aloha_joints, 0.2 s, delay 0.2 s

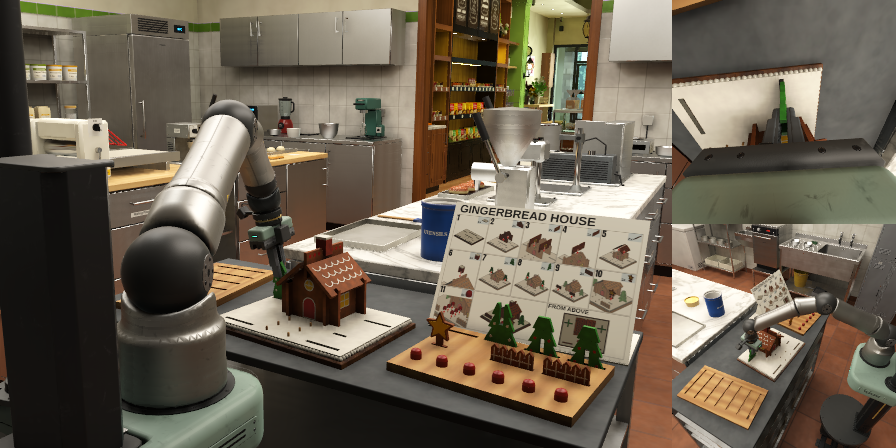R joints -25 59 3 60 -16 58 -50, 680 272 98, 14 -13 -98, 98 -9 16, 8. Torso joints 581. Base. Camera -562 -598 525, 85 49 -20, 50 -87 1
[-0.433, 1.026, 0.055, 1.045, -0.272, 1.018, -0.875, 0.07, 0.581, 0.000, 0.000, 0.000]

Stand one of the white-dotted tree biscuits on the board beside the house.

[-0.388, 1.118, 0.109, 0.861, -0.211, 1.183, -0.943, 0.07, 0.581, 0.000, 0.000, 0.000]
